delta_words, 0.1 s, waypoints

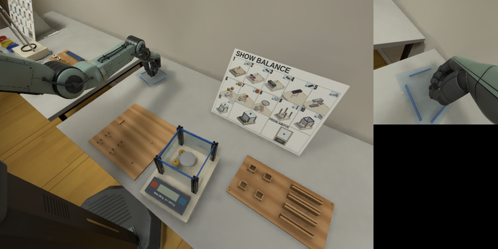R -217 632 867, 0 100 0, 30 0 95, 15, tips 20 42 148, 31 76 150, 8 75 149, -13 51 68. Base. Camera 661, -2 79 61, 100 3 0

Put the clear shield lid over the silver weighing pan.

R left 1 up 12 tipaway 0 close 15t502516495i499492498m500493497r500499500 B500500500
